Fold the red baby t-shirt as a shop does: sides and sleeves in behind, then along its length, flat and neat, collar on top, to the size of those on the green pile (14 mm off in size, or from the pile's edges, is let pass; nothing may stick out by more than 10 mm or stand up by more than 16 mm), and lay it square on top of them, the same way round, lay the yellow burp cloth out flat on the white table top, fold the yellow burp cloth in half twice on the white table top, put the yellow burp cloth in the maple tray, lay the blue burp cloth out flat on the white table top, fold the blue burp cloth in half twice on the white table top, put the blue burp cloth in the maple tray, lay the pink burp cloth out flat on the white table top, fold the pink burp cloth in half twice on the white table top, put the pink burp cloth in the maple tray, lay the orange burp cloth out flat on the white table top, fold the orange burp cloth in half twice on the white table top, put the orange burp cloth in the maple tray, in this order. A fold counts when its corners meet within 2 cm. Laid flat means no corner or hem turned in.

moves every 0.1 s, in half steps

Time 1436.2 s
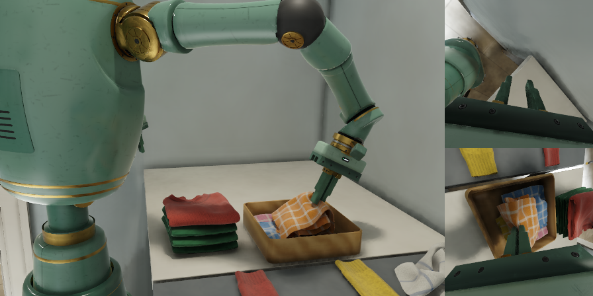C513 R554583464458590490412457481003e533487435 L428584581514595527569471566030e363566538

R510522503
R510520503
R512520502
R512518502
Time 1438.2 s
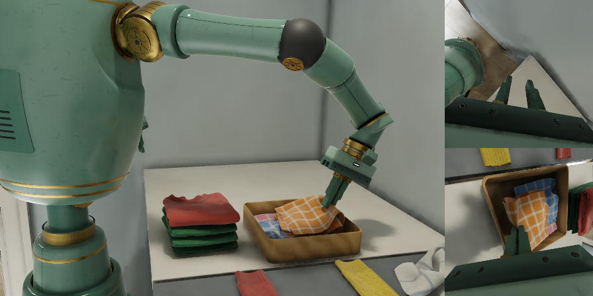C513 R561586468458590491412457480003e535495439 L428584581514595527569471566030e363566538

hold
hold
R497490500
R494480500501500498500
R491474498500500497500
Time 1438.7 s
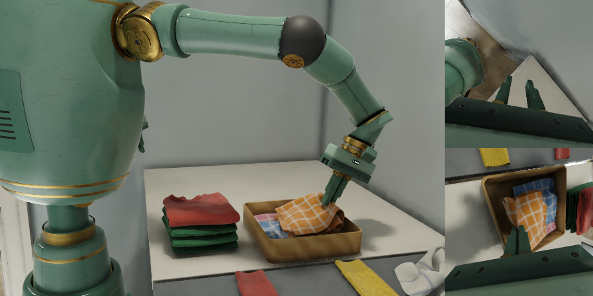C513 R560584468459591491412458480003e534493438 L428584581514595527569471566030e363566538

R490470497500500497500
R488470495
R485470496501500498500
R482468493501500496500
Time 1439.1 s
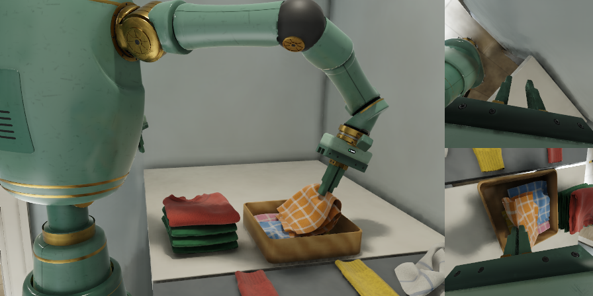C513 R558577467461592491411460480003e533485435 L428584581514595527569471566030e363566538

R480468493501500496500
R477470493502500494500
R472470492502500491500
R468470491502500491500
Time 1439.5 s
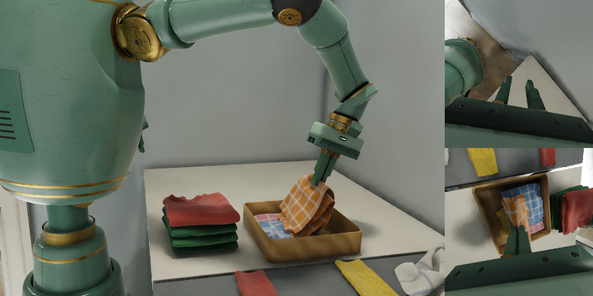C513 R553571465466594492408465479003e529475431 L428584581514595527569471566030e363566538

R467470490502500491500
R467470490502500491500
R467472490503500490500
R467476490503500490500
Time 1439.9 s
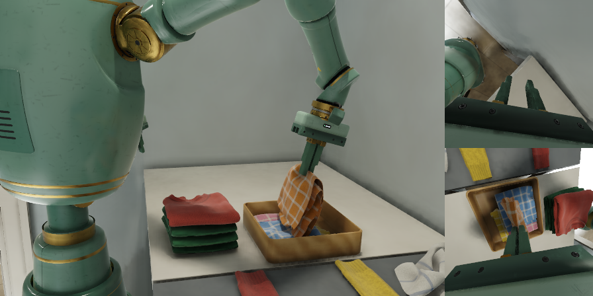C513 R545564463474596494406473479003e523463427 L428584581514595527569471566030e363566538

R467478490502500491500e470468480
R468480491501500493500
R471482491502500494500
R472484492502500494500
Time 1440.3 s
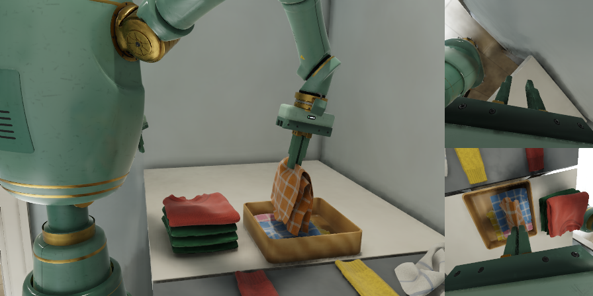C513 R539561462480598495405479478003e517456423 L428584580514595527569471566030e363566538

R475488492501500493500
R478490492502500494500
R481490494502500494500
R488494498
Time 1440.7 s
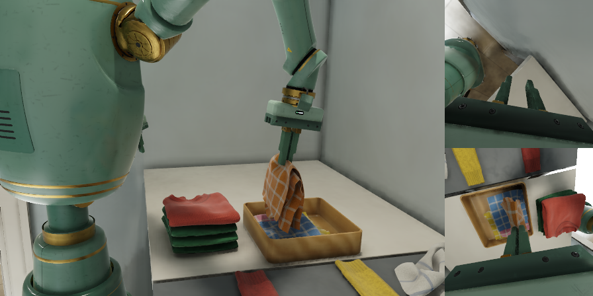C513 R533558460485599497404485478003e512451421 L428584581514595527569471566030e363566538

hold
R500498500
hold
hold
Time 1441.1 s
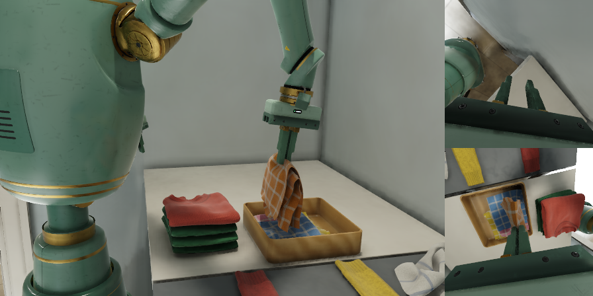C513 R533557460486599497404485478003e511451421 L428584581514595527569471566030e363566538

hold
hold
hold
hold
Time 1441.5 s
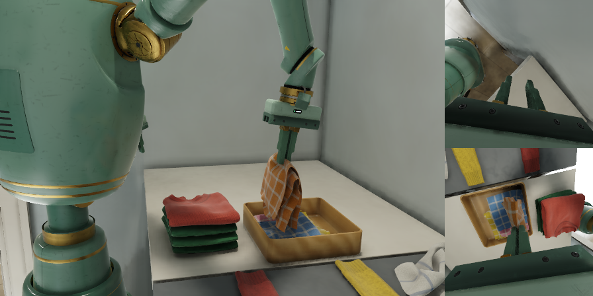C513 R533557460486599497404485478003e511451421 L428584581514595527569471566030e363566538

hold
hold
hold
hold
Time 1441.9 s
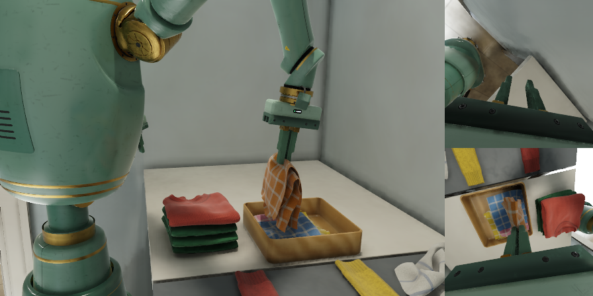C513 R533557460486599497404485478003e511451421 L428584581514595527569471566030e363566538

hold
hold
hold
hold
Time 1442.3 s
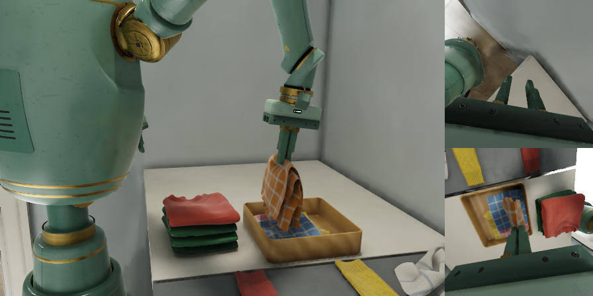C513 R533557460486599497404485478003e511451421 L428584581514595527569471566030e363566538

hold
hold
hold
R500498500500506500500
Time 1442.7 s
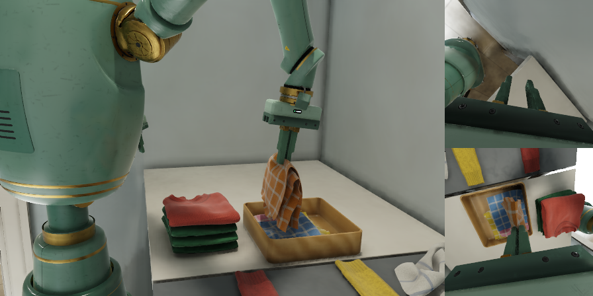C513 R533557460486599497404485478003e511451421 L428584581514595527569471566030e363566538

R501496498500514500500
R501496498501518498500
R500496500500520497500
R499494502498522499500
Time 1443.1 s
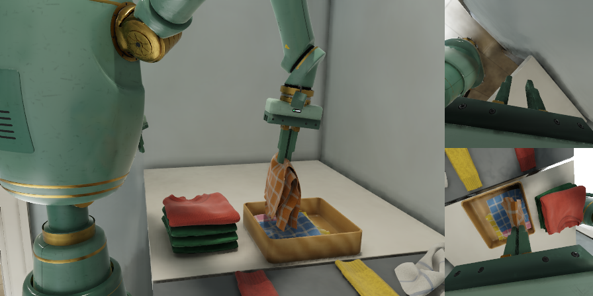C513 R533557460486599499401486491003e510450421 L428584580514595527569471566030e363566538

R500494500500522500500
R500494500501524498500
R500494500500526497500
R500494500498526499500
